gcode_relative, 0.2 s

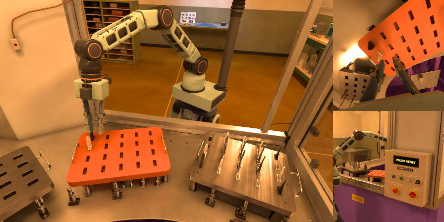R 680 -23 199, 17 9 -98, -50 86 -1, 30. Base. Camera 946 520 637, -66 -52 -54, -63 77 3

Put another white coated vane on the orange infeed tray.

G91 G1 X-27.6 Y38.0 Z1.6 A0.3 B-0.9 C-3.1 S30.0
